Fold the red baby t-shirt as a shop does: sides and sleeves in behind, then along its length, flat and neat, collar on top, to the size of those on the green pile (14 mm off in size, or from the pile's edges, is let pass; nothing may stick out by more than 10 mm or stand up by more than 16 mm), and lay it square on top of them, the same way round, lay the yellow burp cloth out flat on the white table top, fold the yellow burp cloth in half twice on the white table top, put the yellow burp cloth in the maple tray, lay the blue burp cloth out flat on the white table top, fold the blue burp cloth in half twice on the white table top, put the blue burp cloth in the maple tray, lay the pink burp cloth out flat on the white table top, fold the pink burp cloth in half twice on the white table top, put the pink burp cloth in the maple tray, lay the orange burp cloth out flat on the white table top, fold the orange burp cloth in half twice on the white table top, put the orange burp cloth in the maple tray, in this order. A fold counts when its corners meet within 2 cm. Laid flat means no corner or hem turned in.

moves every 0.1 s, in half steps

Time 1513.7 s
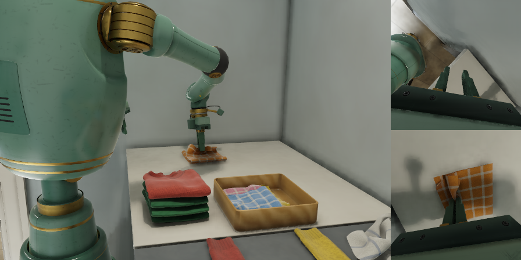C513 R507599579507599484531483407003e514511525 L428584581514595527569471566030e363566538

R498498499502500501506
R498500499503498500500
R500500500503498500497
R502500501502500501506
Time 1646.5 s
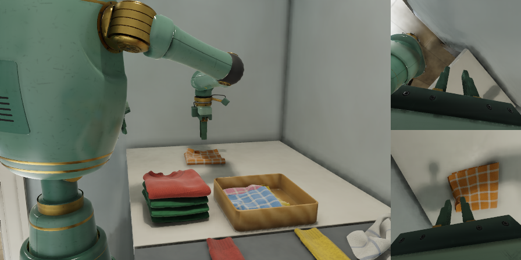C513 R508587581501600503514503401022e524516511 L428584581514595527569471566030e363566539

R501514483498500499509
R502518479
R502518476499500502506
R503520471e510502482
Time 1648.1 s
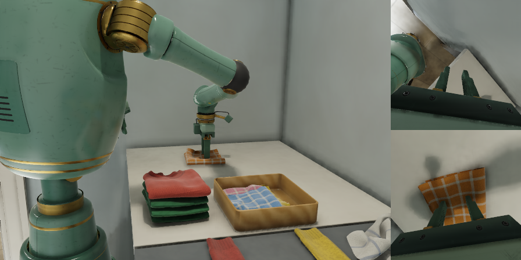C513 R510601568500600500514500401046e527520502 L428584581514595527569471566030e362565539

R502518501500500500500
R502512501
R500508500
R500506497
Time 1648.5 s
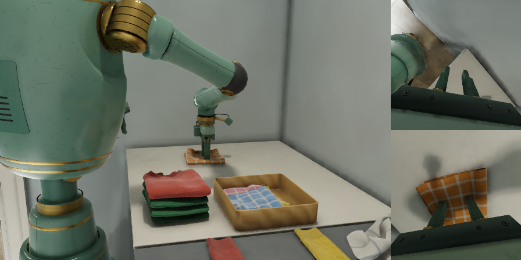C513 R510602568500600500514500401046e526522502 L428584580514595527569471566030e362565539

R501504498
hold
hold
R501502498
R497502497500498500500
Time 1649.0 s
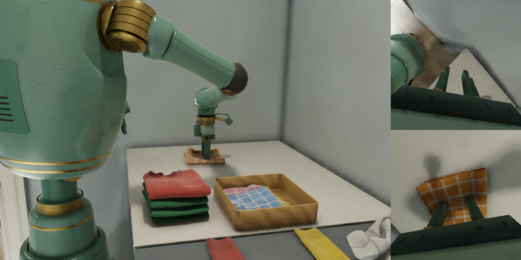C513 R510602568500600500514500401046e526522502 L428584581514595527569471566030e362565539

R491502492500492500500
R485502487500488500500
R483504486500486500500
R480504486497484500500
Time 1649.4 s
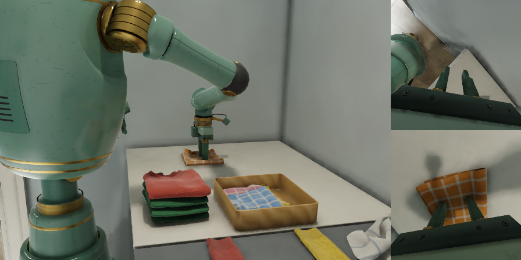C513 R508602566500600501522501402046e526522501 L428584581514595527569471566030e362565539

R479502485497484500500
R477502483500482500500
R476504482500480500500
R474504481499480502500
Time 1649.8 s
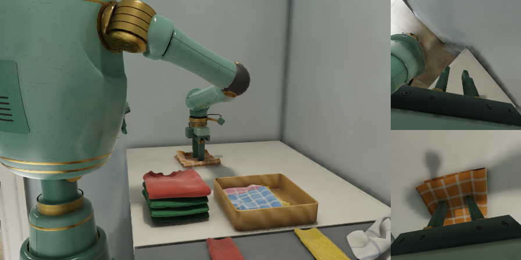C513 R503602563501600501535500406046e527522499 L428584581514595527569471566030e362565539

R474502481499478502500
R473502480498478499500
R474504478498476499500
R471504478499476502500
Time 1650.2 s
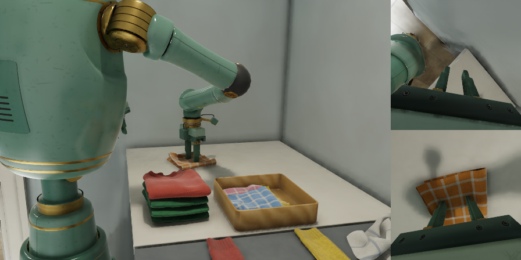C513 R498602559501600500550500414046e527523498 L428584581514595527569471566030e362565539

R470504477499476502500
R470504477499474502500
R468504476497474500500
R468504476498474499500
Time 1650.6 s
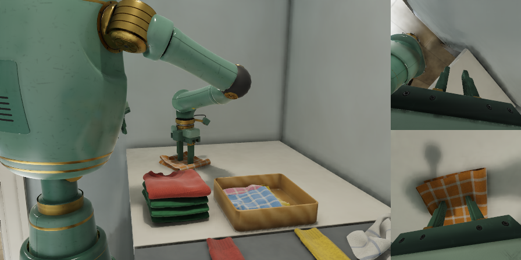C513 R491602554500600500567500426046e527523497 L428584581514595527569471566030e362565539

R468504476500474500500
R468502476499472502500
R468504476497472500500
R465504476498472499500
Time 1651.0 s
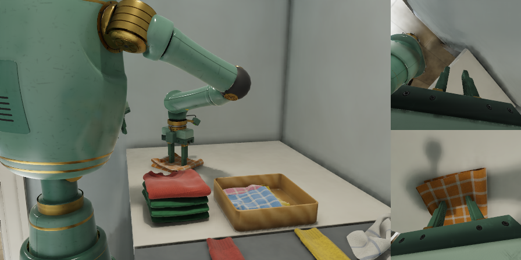C513 R484602550501600500581500441046e527524496 L428584581514595527569471566030e362565539

R465502476499474502500
R467504474499474502500
R468504476500472500500
R468502476498472499500
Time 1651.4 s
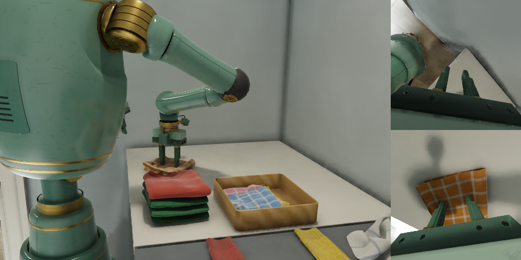C513 R477602545500600501591500459046e526525496 L428584581514595527569471566030e362565539

R468504476497474500500
R470504477499474502500
R470502477500474500500
R470502477498474499500
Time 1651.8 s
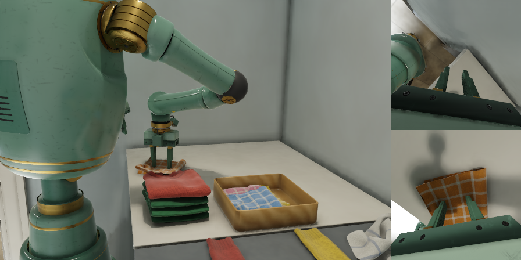C513 R471602541500600501597500478046e525527497 L428584581514595527569471566030e362565539

R470504477498474499500
R471502478500476500500
R473502480499478502500
R474504481499478502500
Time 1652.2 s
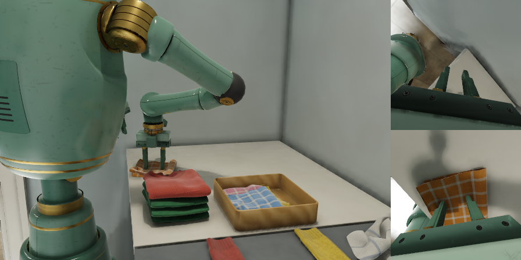C513 R465602537500600501600500495046e524528499 L428584581514595527569471566030e362565539

R474502481498478499500
R474502481498480499500
R479504482500482500500
R480502483500482500500
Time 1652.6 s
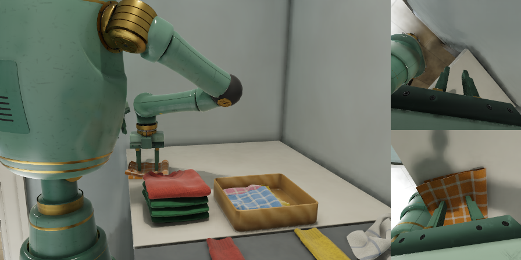C513 R460602534500600501600500510046e522529500 L428584581514595527569471566030e362565539

R480502483497484500500
R480502486497486500500
R483502486500486500500
R488502490500490500500
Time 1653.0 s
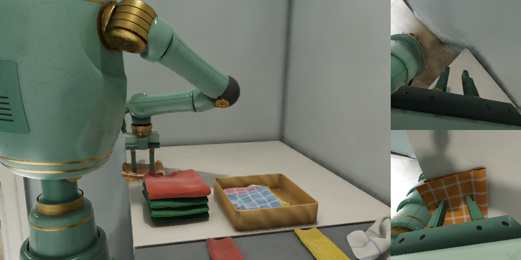C513 R456602531500600500598500520046e520531502 L428584581514595527569471566030e362565539

hold
R498504499500498500500
hold
R500502497
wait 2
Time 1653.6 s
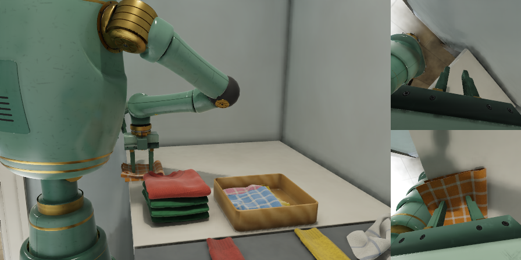C513 R456602531500600500598500522046e520531502 L428584581514595527569471566030e362565539

R497502497
R495502496
R493502496
R490502497
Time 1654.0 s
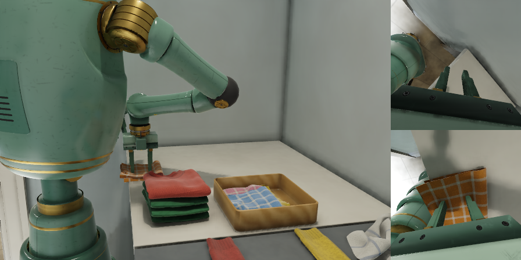C513 R455602531500600500598500522046e520531502 L428584581514595527569471566030e362565539

R488502495
R487502494
R485502496
R488502495
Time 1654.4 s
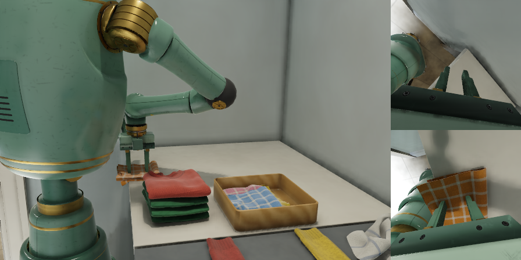C513 R452602530500600500598500522046e518532503 L428584581514595527569471566030e362565539

R493502496
hold
hold
hold
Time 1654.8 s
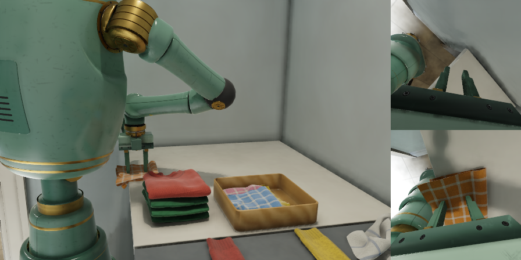C513 R452602530500600500598500522046e518532504 L428584581514595527569471566030e362565539

hold
hold
R498494499
R498486499
R500480500
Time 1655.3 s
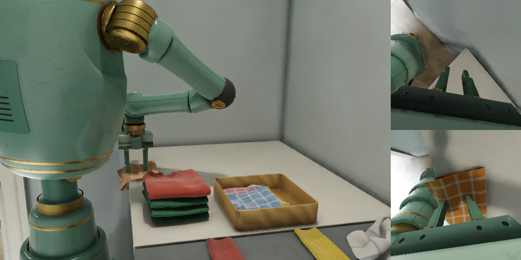C513 R451601530500600500598500522046e518532504 L428584581514595527569471566030e362565539

R502476501
R503476500498500499500
R504476501500500497496
R503474505502500494500
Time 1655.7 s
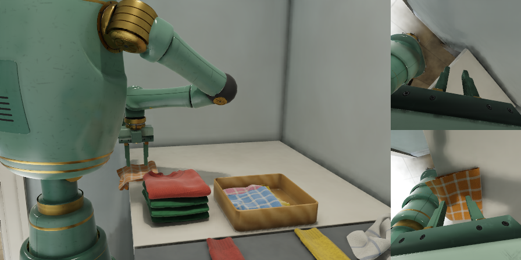C513 R452596530501600500598499522042e519529506 L428584581514595527569471566030e362565539

R505474510501500493500
R507476511500500494500
R508480509501500496496
R508482509501500496500
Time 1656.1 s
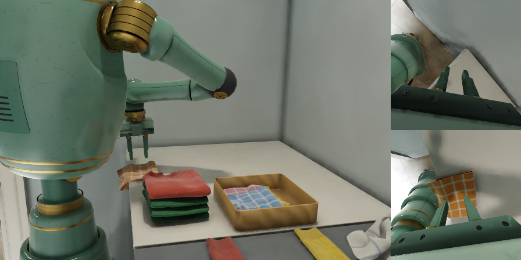C513 R453591532505600501598495522038e519525510 L428584581514595527569471566030e362565539

R506486508501500496496
R505492504
R502498501
hold
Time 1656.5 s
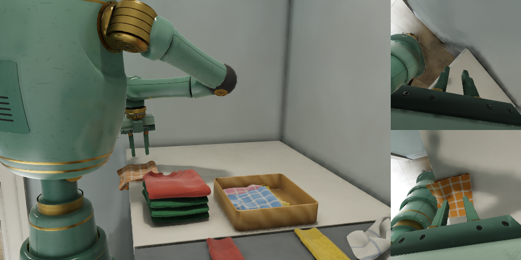C513 R455589533507600502597493522034e519523511 L428584581514595527569471566030e362565539

hold
R507504501499500502500
R515506504499500504500
R519510506498500506500
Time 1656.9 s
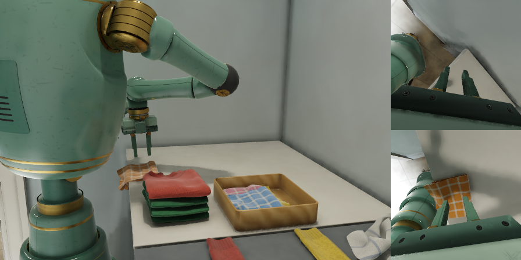C513 R457590534505600501598495522034e520523509 L428584581514595527569471566030e362565539

R520512504498500506500
R522512505499500507500
R523514507499500507500
R525514508498500509500
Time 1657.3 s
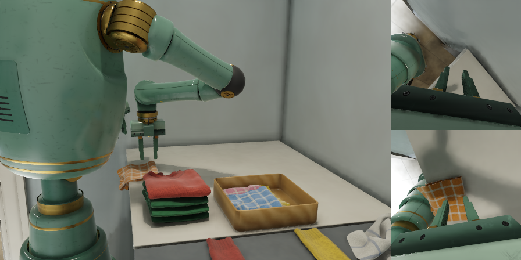C513 R462593535500600499598501522034e524524503 L428584581514595527569471566030e362565539

R522514508498500509509
R519512506499500507500
R515510504
R507506504500500503500
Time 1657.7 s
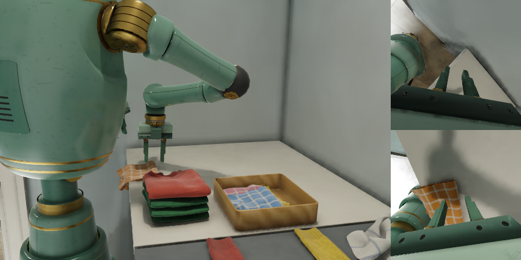C513 R465595537495600498597505522043e526524498 L428584581514595527569471566030e362565539

hold
hold
hold
R498506499
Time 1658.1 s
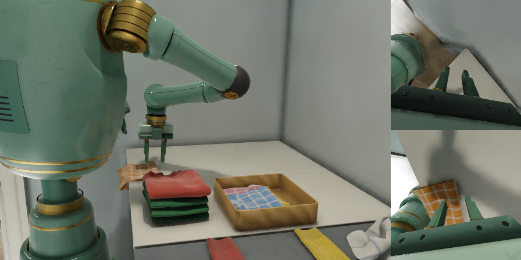C513 R466596537494600498597506522043e527524498 L428584581514595527569471566030e362565539

R497520503
R498530506
R496534507
R496526505
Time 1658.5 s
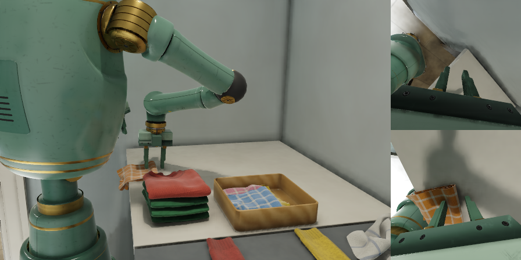C513 R465603538494600498597506522043e525527498 L428584581514595527569471566030e362565539

R499512502
R500506500
hold
R500504500
hold
R500502500
hold
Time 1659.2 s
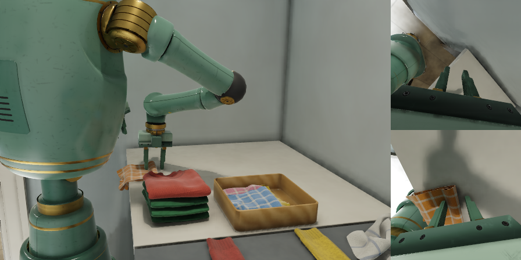C513 R465603538494600498597506522043e524527498 L428584581514595527569471566030e362565539

R500504500501500498496
R498504499
R497502497500500500495
R494504498
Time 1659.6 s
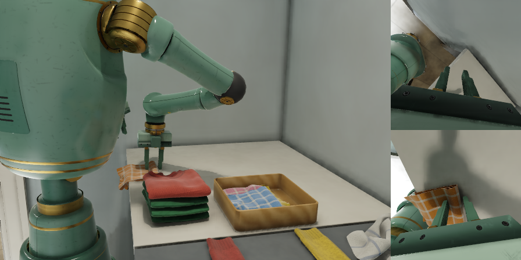C513 R464603538494600499597506522034e524528498 L428584581514595527569471566030e362565539

R496504499500502497496
R494502498
R497504497500500500496
R494504498
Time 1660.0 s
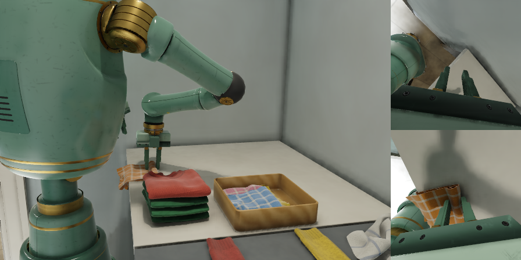C513 R463603538494600499598506521026e524528499 L428584581514595527569471566030e362565539

R494502498500500500496
R494502498
R494504498498500499496
hold
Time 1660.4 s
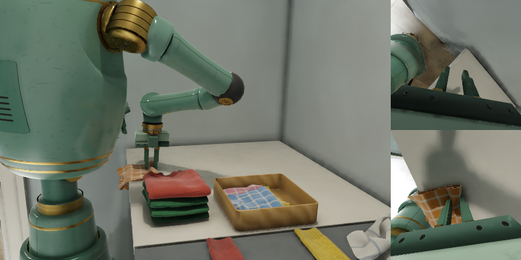C513 R462603538494600499598506521019e523528499 L428584581514595527569471566030e362565539

R495504496500500500496
R494502498
R494502498500500500496
R494504498
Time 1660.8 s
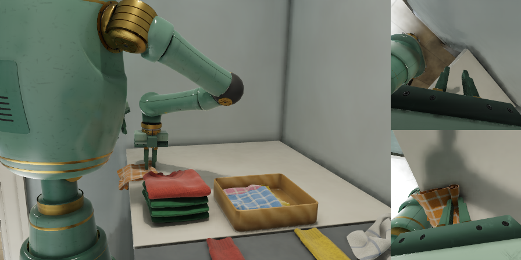C513 R462603538494600499598506521013e523529500 L428584581514595527569471566030e362565539

R493504496500500500497
hold
R497502497500500500497
R497502497
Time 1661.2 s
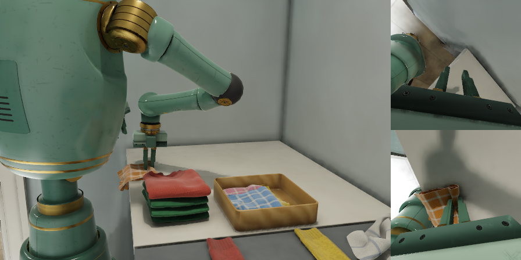C513 R461603537494600499598506521011e522529500 L428584581514595527569471566030e362565539

R498504499500500500497
R498502499500500500506
R498502499
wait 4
R503496500
R509490502499498502500
R513486503500498503506
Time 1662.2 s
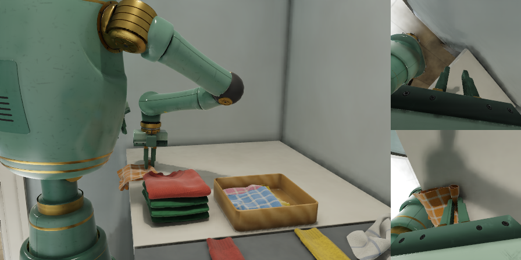C513 R461602537494600498597506522010e523528500 L428584581514595527569471566030e362565539

R516484503500500503500
R519486503499500504506
R522492505498500506500
R528496508498500506500
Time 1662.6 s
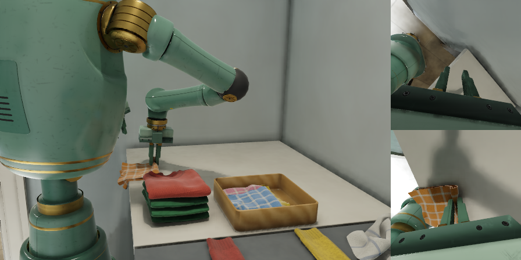C513 R465599538490600498597510522009e526525497 L428584581514595527569471566030e362565539

R532496509499500507500
R532496506499500507500
R532498506499500507500
R532500506499500504500
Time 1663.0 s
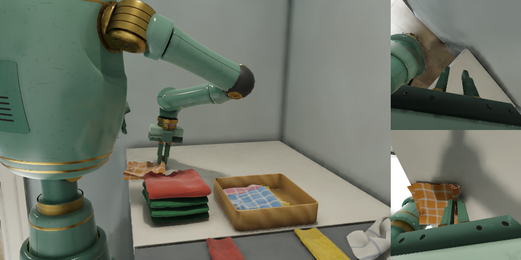C513 R473598540485599497596515522009e529522493 L428584581514595527569471566030e362565539

R532500506497500503500
R532500506
R530500507500500503500
R529498506
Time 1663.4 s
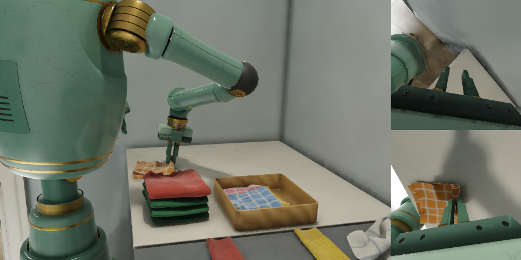C513 R480599541483598496596518522009e531521490 L428584581514595527569471566030e362565539

R527498505
R525498505499500502500
R520500504
R520500504
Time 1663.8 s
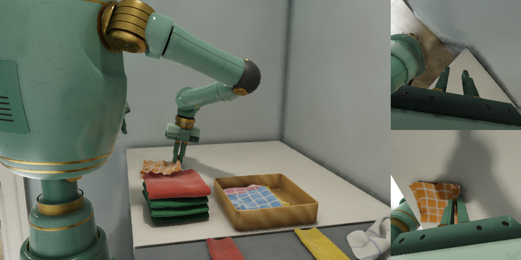C513 R485598543482598495596519522009e532519488 L428584581514595527569471566030e362565539

R517500504502500501500
hold
hold
hold
hold
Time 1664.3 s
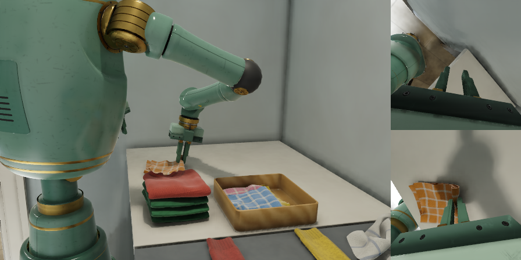C513 R487598543481598496596519522009e533519487 L428584581514595527569471566030e362565539

R508486499498504499500
R518472500500506497500
R521466500501506496500
R521464500500506494500
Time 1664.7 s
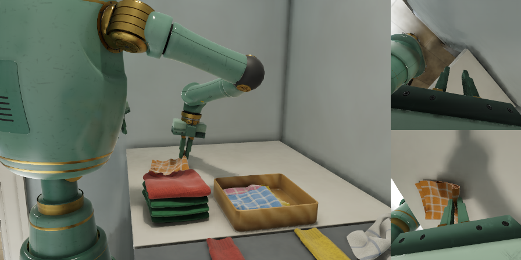C513 R491594543483598497597517518009e534516486 L428584581514595527569471566030e362565539

R521462500498506496500
R525462498498506496500
R527464496500508494500
R527464496500510494500
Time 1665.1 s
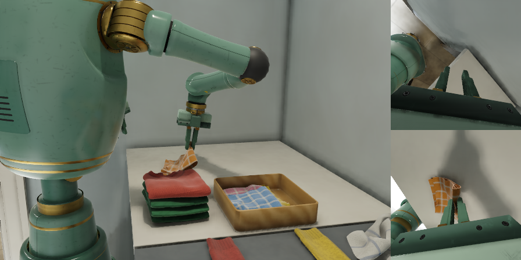C513 R496585543486599497598514513009e537511483 L428584581514595527569471566030e362565539

R526464494500514494500
R527464489498516496500
R529462488498520496500
R529462485498522496500
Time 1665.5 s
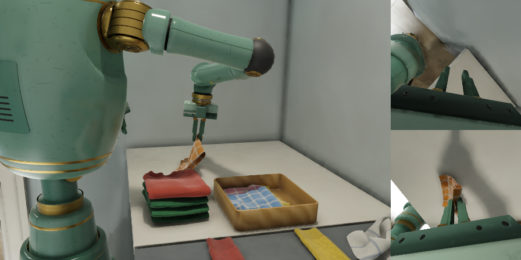C513 R502577541490599498599510500009e539505478 L428584581514595527569471566030e362565539

R530460483498522496500
R530462480498522496500
R528466479498524496500
R528470479498524496500
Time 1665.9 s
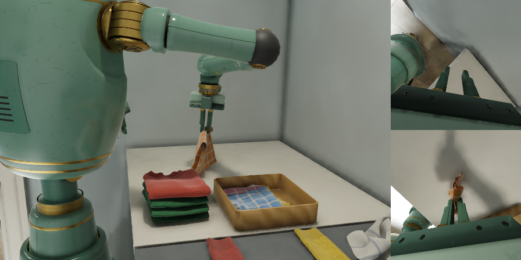C513 R508570537492600499599508485009e540500471 L428584581514595527569471566030e362565539

R527478481498524496500
R530486483498524496500
R531490482498526496500
R530490480500526497500
